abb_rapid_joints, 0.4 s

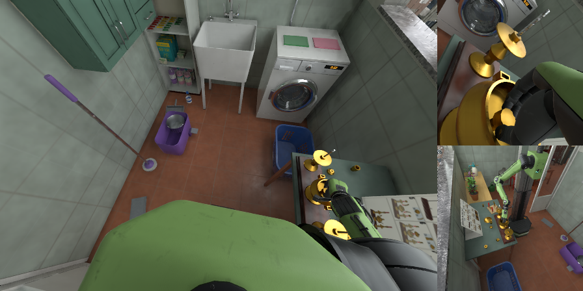R joints -29 48 101 -43 49, 343 -471 170, 0 -25 -97, 95 -31 8, 21, tips 19 29 123, 23 66 125, 7 64 125, -10 42 56. Torso joints 850. Base. Camera 112 10 886, 47 9 -88, 18 -98 0
MoveAbsJ [-29.2,47.6,101.0,-42.8,49.1], vmax, fine, tool0;
g_MoveTo 20.8;
Set_thumb [18.8,29.3,123.3];
Set_index [23.2,66.0,125.1];
Set_middle [7.5,64.2,124.8];
Set_ring [-10.1,42.4,55.7];
Set_torso [849.7];
Set_base [0.0,0.0,0.0];

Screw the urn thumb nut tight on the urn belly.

MoveAbsJ [-30.4,48.5,100.4,-37.6,42.8], vmax, fine, tool0;
g_MoveTo 23.7;
Set_thumb [15.0,26.4,123.1];
Set_index [24.0,67.0,124.5];
Set_middle [7.3,66.8,124.3];
Set_ring [-10.1,41.9,55.7];
